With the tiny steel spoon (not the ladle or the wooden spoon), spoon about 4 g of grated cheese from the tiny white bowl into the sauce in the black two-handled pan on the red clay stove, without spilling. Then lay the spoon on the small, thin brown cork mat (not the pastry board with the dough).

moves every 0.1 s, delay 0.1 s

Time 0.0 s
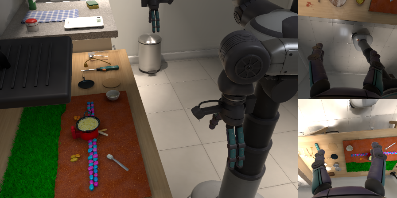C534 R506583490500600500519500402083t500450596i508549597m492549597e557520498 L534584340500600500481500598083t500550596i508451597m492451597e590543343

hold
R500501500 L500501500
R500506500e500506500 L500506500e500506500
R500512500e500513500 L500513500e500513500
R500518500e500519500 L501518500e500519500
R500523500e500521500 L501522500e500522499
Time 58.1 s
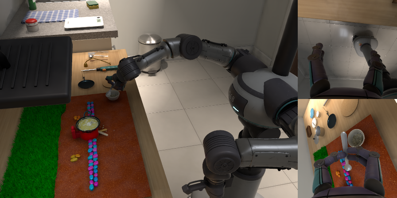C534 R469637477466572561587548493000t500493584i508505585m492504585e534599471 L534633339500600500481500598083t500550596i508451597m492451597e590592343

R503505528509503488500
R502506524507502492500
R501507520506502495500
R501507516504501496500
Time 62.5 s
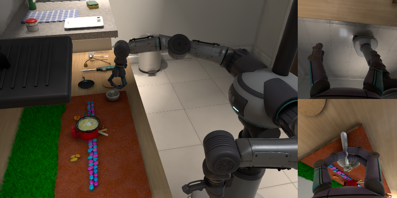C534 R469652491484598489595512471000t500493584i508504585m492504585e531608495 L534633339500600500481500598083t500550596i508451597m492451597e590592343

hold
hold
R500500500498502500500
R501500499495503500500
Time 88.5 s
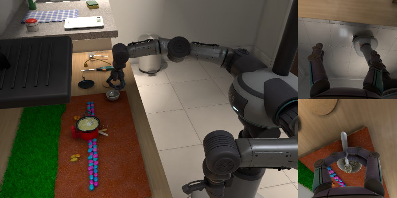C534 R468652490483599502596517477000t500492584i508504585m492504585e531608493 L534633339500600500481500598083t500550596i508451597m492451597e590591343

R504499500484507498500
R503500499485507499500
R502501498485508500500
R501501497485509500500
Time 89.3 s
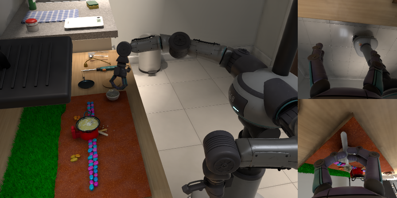C534 R469652488481590461587498452000t500492584i508504585m492504585e533610504 L534633339500600500481500598083t500550596i508451597m492451597e590591343

R501499498492504499500
R501499498496502499500
R500500499498501500500
R500500500
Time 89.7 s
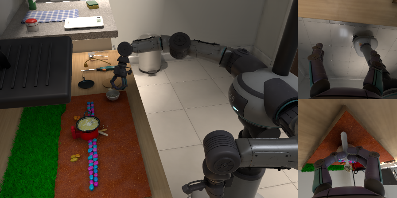C534 R469652487479586453585492448000t500492584i508504585m492504585e534611506 L534633339500600500481500598083t500550596i508451597m492451597e590591343

hold
hold
hold
hold
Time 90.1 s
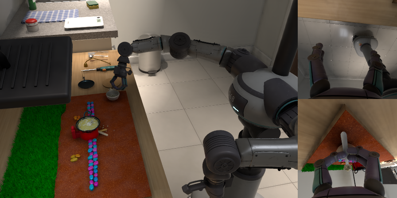C534 R469652487479586453585492448000t500492584i508504585m492504585e534611506 L534633339500600500481500598083t500550596i508451597m492451597e590591343

hold
hold
hold
R500499498502501501500e502499504
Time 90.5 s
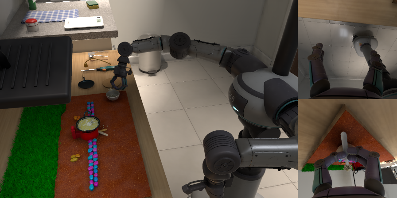C534 R469652487479586453585492448000t500492584i508504585m492504585e534611506 L534633339500600500481500598083t500550596i508451597m492451597e590591343

R501497496505503502500e504493508
R503495493507504503500
R504494489509506504500
R504494484509508504500
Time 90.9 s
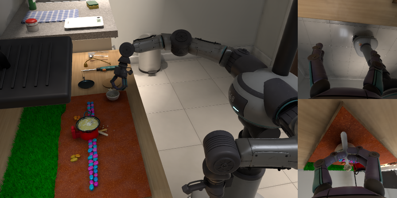C534 R470651485474588461582499443000t500492584i508504585m492504585e536605509 L534633339500600500481500598083t500550596i508451597m492451597e590591343

R504493478509509503500
R505492472507510501500
R506492466505511499500
R505494463504512498500
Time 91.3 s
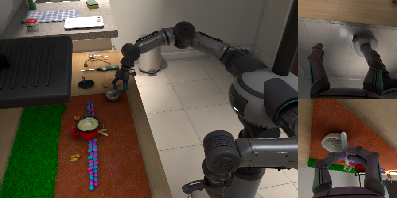C534 R472648474467591476573509433000t500492584i508504585m492504585e536597503 L534633339500600500481500598083t500550596i508451597m492451597e590591343

R504495462503512498500
R503495462502511498500
R501496463501509498500
R499498465500508499500
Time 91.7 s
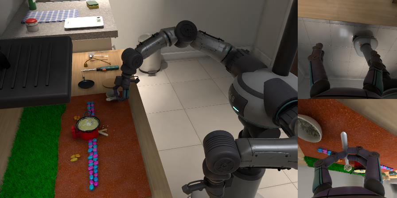C534 R473646458467593485562510422000t500492584i508504585m492504585e535594489 L534633339500600500481500598083t500550596i508451597m492451597e590591343

R498499468500508500500
R497500471499507501500
R495500475498505501500
R492502479498504502500
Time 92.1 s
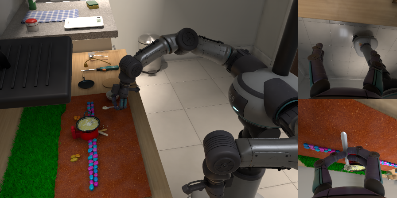C534 R471646445465593488553509415001t500492584i508504585m492504585e533597477 L534633339500600500481500598083t500550596i508451597m492451597e590591343

R491502482497503503500
R489502485497501505500
R487503489498499506500
R487503492501497508500
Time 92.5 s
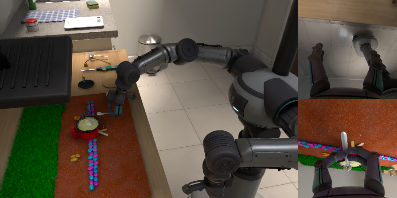C534 R467647437460590486550509414001t500492584i508504585m492504585e533605469 L534633339500600500481500598083t500550596i508451597m492451597e590591343

R487503496504495510500
R488502500508493511500
R489501502511491512500
R490499504515490512500
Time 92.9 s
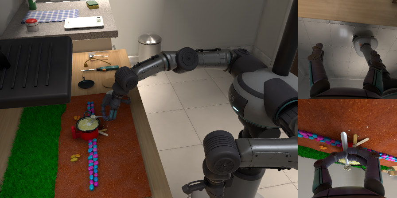C534 R461648436448585489554523419001t500492584i508504585m492504585e533608466 L534633339500600500481500598083t500550596i508451597m492451597e590591343

R491498505517490511500
R493497505517491510500
R494497506518492510500
R495498505518493509500
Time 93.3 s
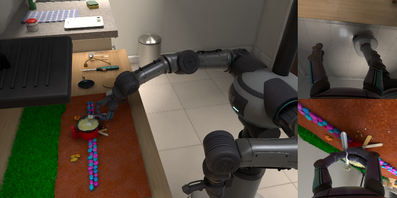C534 R457647439436577501559550437001t500492584i508504585m492504585e534608464 L534633339500600500481500598083t500550596i508451597m492451597e590591343

R495498504516495509500
R497498503515497508500
R498498502515498508500
R498499501513498508500
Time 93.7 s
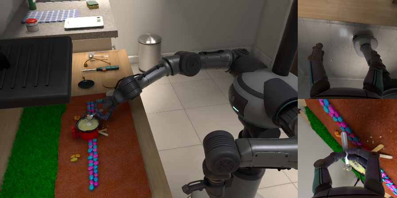C534 R455646440426566514555571456001t500492584i508504585m492504585e535608460 L534633339500600500481500598083t500550596i508451597m492451597e590591343

R498499501511499508500
R499499501510499508500
R500499501510500508500
R500498501509500508500e503501496
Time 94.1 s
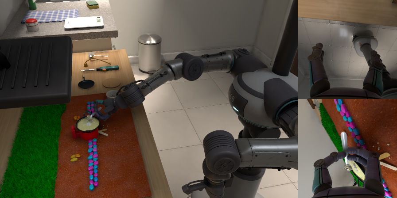C534 R455646441419554523547583470001t500492584i508504585m492504585e537609457 L534633339500600500481500598083t500550596i508451597m492451597e590591343

R500498500508500508500
R500498501507500509500
R500499500507500509500
R500498500507500509500
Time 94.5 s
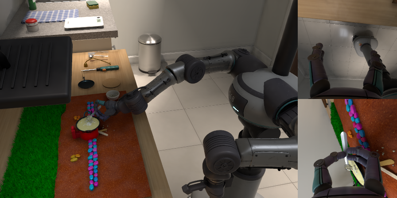C534 R454645441413540529536591481001t500492584i508504585m492504585e538610455 L534633339500600500481500598083t500550596i508451597m492451597e590591343

R500498500507500510500e501506498
R500499501508500511500
R499499501508500512500
R500499500508500513500e498515499
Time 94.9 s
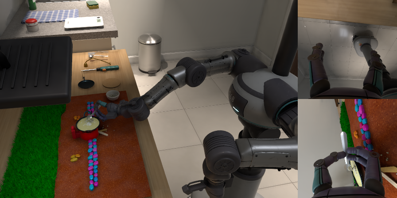C534 R454644441408523532521597492001t500492584i508504585m492504585e538614453 L534633339500600500481500598083t500550596i508451597m492451597e590592343

R500499500507501512500
R500499501505501510500
R501499500504500507500
hold
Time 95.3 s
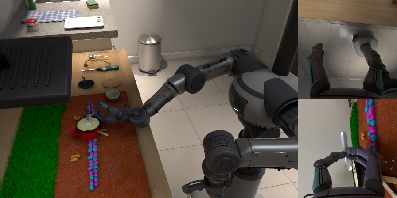C534 R454644441406505534506600501001t500492584i508504585m492504585e538619453 L534633339500600500481500598083t500550596i508451597m492451597e590592343

hold
hold
R501498502497500496500
R503497504494500491500e496476508
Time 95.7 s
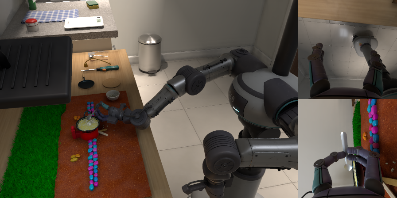C534 R454643441406504534505600502001t500492584i508504585m492504585e538618453 L534633339500600500481500598083t500550596i508451597m492451597e590592343

R506495507492499485500
R509493510491499479500
R512491517494501476500
R513491525498502474500
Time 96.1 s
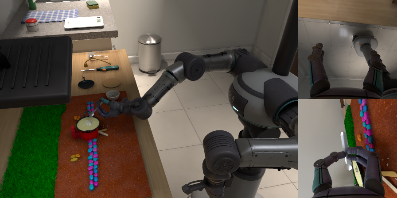C534 R457642445410531532529595490001t500492584i508504585m492504585e537601460 L534633339500600500481500598083t500550596i508451597m492451597e590591343

R513491533505503473500
R514491538511503473500
R512492541514503473500
R509493543516503474500
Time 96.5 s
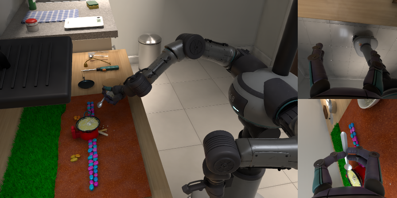C534 R463638460430559540563577496001t500492584i508505585m492504585e537592471 L534633339500600500481500598083t500550596i508451597m492451597e590591343

R506495544518503475500
R504498543518503476500
R503501539517503478500
R502502534515503481500
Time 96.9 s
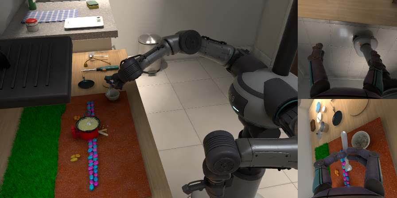C534 R466637478457568559587548508001t500492584i508505585m492504585e534596475 L534633339500600500481500598083t500550596i508451597m492451597e590591343

R501504528513502485500
R500506523511502489500
R499506517508502492500
R500505512506501495500
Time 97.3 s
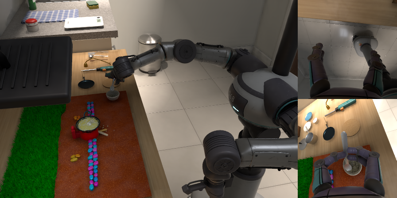C534 R467639490473564572595527511001t500492584i508505585m492504585e531606475 L534633339500600500481500598083t500550596i508451597m492451597e590591343

R500503508504500497500
R500502505
hold
hold
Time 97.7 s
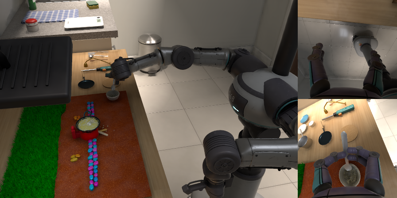C534 R467640493476562575597523512001t500492584i508505585m492504585e531608475 L534633339500600500481500598083t500550596i508451597m492451597e590591343

hold
R500502500499500499500
R501504501498501498500
R502507501497500497500
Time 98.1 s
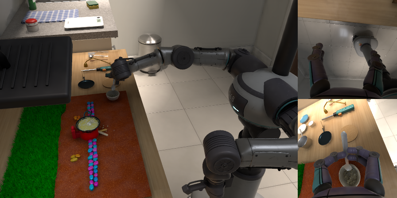C534 R467641493477563574597522512001t500492584i508505585m492504585e531609475 L534633339500600500481500598083t500550596i508451597m492451597e590591343

R502508500497500497500
R502508499
R501507499500500499500
R501505499501500500500
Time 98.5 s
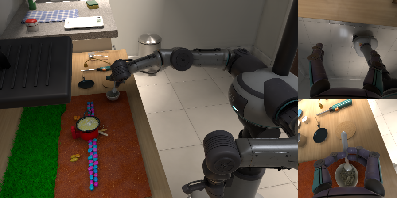C534 R468645493479566572598519511001t500492584i508505585m492504585e530610475 L534633339500600500481500598083t500550596i508451597m492451597e590591343

R501505497
R500506497
R500506497498500500500
R500506498494499499500
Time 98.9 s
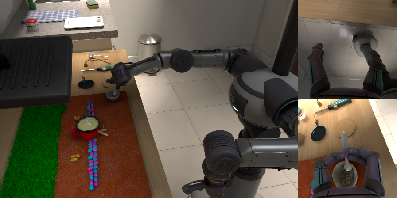C534 R468647492479565573598519511001t500492584i508505585m492504585e530612474 L534633339500600500481500598083t500550596i508451597m492451597e590591343

R499505499490499499500
R498505499487499499500
R498505499485499499500
R498504498485499499500
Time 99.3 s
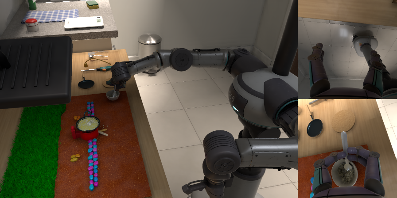C534 R467650491479576561598520509001t500492584i508505585m492504585e530610478 L534633339500600500481500598083t500550596i508451597m492451597e590591343

R498503498486499499500
R498502498487499499500
R499501498488500500500
R500501499487501500500
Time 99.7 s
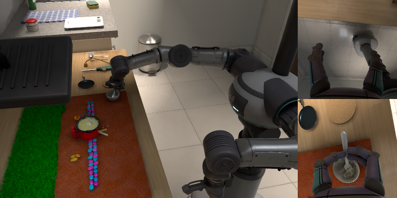C534 R466651490479587544598520506001t500492584i508505585m492504585e530609482 L534633339500600500481500598083t500550596i508451597m492451597e590591343

R501500500485502499500
R501501500484503499500
R502501501483505499500
R504501502483508499500
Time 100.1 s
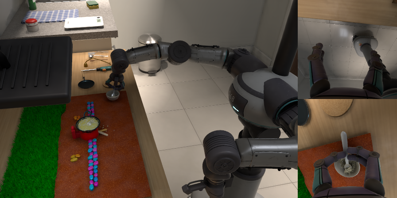C534 R467652489481595524598520498001t500492584i508505585m492504585e530609487 L534633339500600500481500598083t500550596i508451597m492451597e590591343

R504500503483509499500
R504499503484509499500
R504498503484510498500
R504498502484510498500
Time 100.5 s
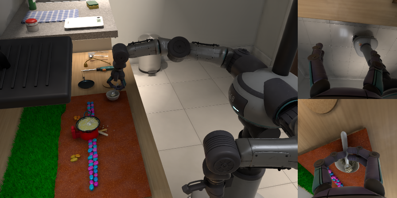C534 R468652490484599502597516481001t500492584i508505585m492504585e531608493 L534633339500600500481500598083t500550596i508451597m492451597e590591343

R503499501484510499500
R502500500484509500500
R501500498484509500500
R500501497485509500500
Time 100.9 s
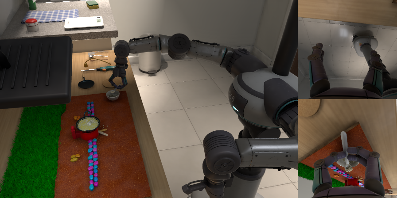C534 R469652490484597481593508464001t500492584i508505585m492504585e532608499 L534633339500600500481500598083t500550596i508451597m492451597e590591343

R500501497485508500500
R501500496485508499500
R500500496485508499500
R500500497488506499500
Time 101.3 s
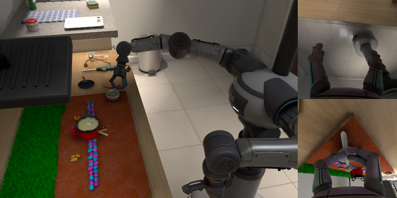C534 R469652488481590462587498451001t500492584i508505585m492504585e533610504 L534633339500600500481500598083t500550596i508451597m492451597e590591343

R500500498491504499500
R500499498495502500500
hold
R500500500
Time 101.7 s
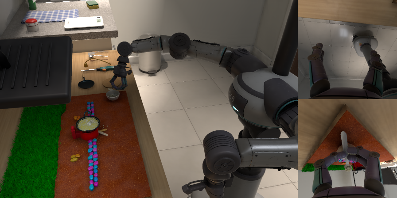C534 R469652487479586453585492448001t500492584i508505585m492504585e534610505 L534633339500600500481500598083t500550596i508451597m492451597e590591343

hold
hold
hold
hold
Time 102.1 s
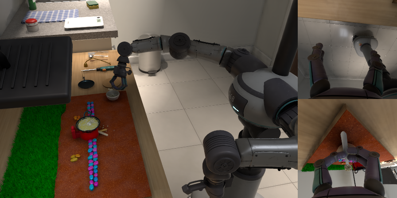C534 R469652487479586453585492448001t500492584i508505585m492504585e533611505 L534633339500600500481500598083t500550596i508451597m492451597e590591343

R501498498502502501500e503497507
R502497494504504502500
R503495490505506503500
R504494486506507503500
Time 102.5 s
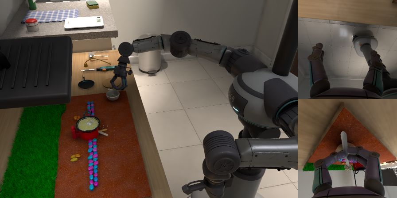C534 R469651485476587457583496444001t500492584i508505585m492504585e535607508 L534633340500600500481500598083t500550596i508451597m492451597e590592343

R506493479506509502500
R506493472506511502500
R505493467505512501500
R505493464504512499500
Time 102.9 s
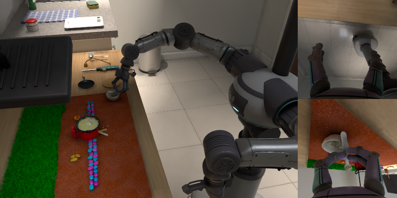C534 R471649475467589469574504433001t500492584i508505585m492504585e537598505 L534633339500600500481500598083t500550596i508451597m492451597e590591343

R504494462503511498500
R503495462502511498500
R502497463501510499500
R500498465501509500500
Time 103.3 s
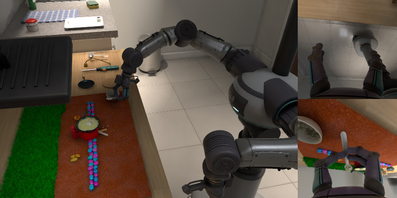C534 R473646459465591478562505421001t500492584i508505585m492504585e535593492 L534633339500600500481500598083t500550596i508451597m492451597e590591343

R499498468500508500500
R497498472500507499500
R495499475500505500500
R494501477500504501500
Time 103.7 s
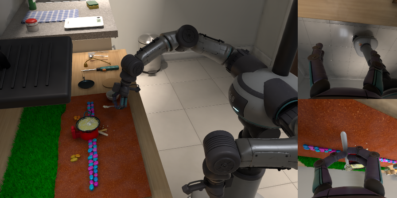C534 R471646446464592483553505415001t500492584i508505585m492504585e534596479 L534633339500600500481500598083t500550596i508451597m492451597e590591343

R493501481500504502500
R490501484500503503500
R488502487501501504500
R488503489502499506500
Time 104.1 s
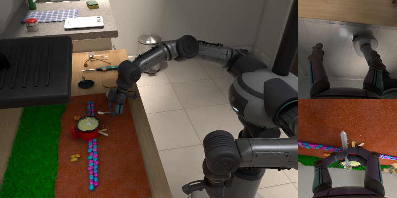C534 R467646438460590485548507413001t500492584i508505585m492504585e533603470 L534633339500600500481500598083t500550596i508451597m492451597e590591343

R488502493504497509500
R488501496506495511500
R489500499509493511500
R490499502512492511500
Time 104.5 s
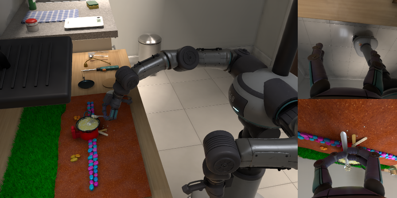C534 R462647435449585489551520416001t500492584i508505585m492504585e533607465 L534633339500600500481500598083t500550596i508451597m492451597e590591343

R491498504515491511500
R492496505517490511500
R494495505518491510500
R495495505518492510500
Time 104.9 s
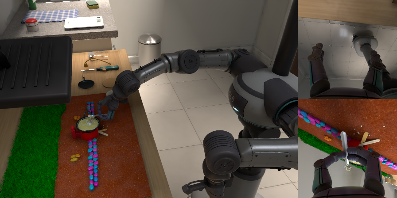C534 R458646437437577500557546432001t500492584i508505585m492504585e534607463 L534633339500600500481500598083t500550596i508451597m492451597e590591343

R495495504517494509500
R496495503516495508500
R497496502516497508500
R498496502515498509500
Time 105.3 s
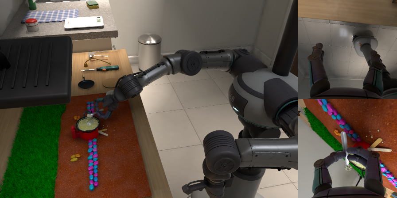C534 R456644439427567512555568452001t500492584i508505585m492504585e536607460 L534633339500600500481500598083t500550596i508451597m492451597e590591343

R499497502513498508500
R499497501511499508500
R499498501510500508500
R500498501509500507500
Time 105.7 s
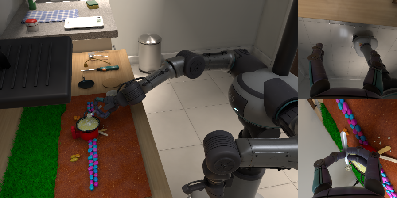C534 R455643440419554523546582467001t500492584i508505585m492504585e537607456 L534633339500600500481500598083t500550596i508451597m492451597e590591343

R500498501508500507500
R500498500508500508500
R500499500508500509500e501504497
R500498501507500509500
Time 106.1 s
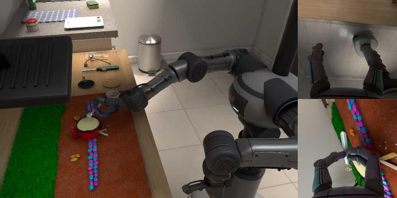C534 R455642440414541529536591478001t500492584i508505585m492504585e538608454 L534633339500600500481500598083t500550596i508451597m492451597e590591343

R499498501507500510500
R500499500507500510500e500507498
R500499500507500511500
R500498501508500512500e499510499
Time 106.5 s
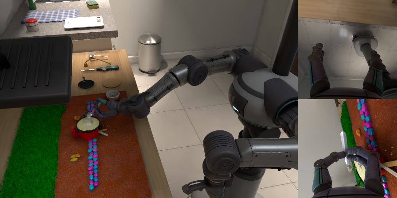C534 R455641440409525532523597488001t500492584i508505585m492504585e539611453 L534633339500600500481500598083t500550596i508451597m492451597e590591343

R500498500508500512500
R500499500507500512500
R500499500506500510500e499513501
R500499500504501507500
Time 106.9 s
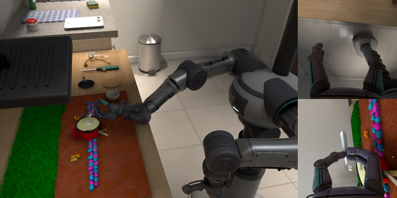C534 R455640440406505534505600500001t500492584i508505585m492504585e538616452 L534633339500600500481500598083t500550596i508451597m492451597e590591343

hold
R501500500501500501500
hold
hold
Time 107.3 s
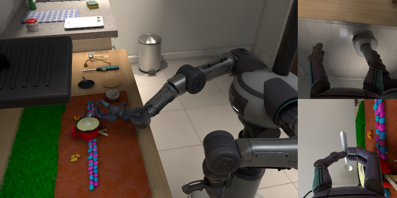C534 R455640440406500535501600503001t500492584i508505585m492504585e538618453 L534633339500600500481500598083t500550596i508451597m492451597e590591343

hold
hold
R501499503497500495500
R503498506493499490500e496473509
